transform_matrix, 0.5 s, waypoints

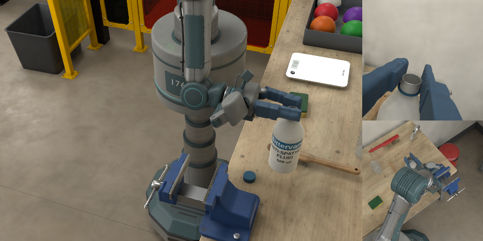R 464 403 287, 1 100 0, 100 -1 -1, 26. Camera 1278 436 980, -68 -28 -67, -35 94 -3
matrix: 0.005 1.000 0.011 0.464 0.002 -0.011 1.000 0.403 1.000 -0.005 -0.002 0.287; gripper: 0.026

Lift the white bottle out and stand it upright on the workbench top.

matrix: 0.010 1.000 0.008 0.455 0.007 -0.008 1.000 0.413 1.000 -0.010 -0.007 0.214; gripper: 0.000
